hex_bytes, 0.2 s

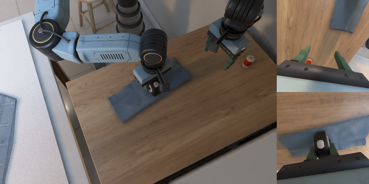R 19 648 335, -1 100 0, -83 -1 -56, 32. L 237 591 403, 0 100 1, -53 -1 85, 80. Camera 685, -4 90 43, 100 4 0

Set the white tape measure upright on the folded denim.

8017FF81B800800800FFF800800800800800800456
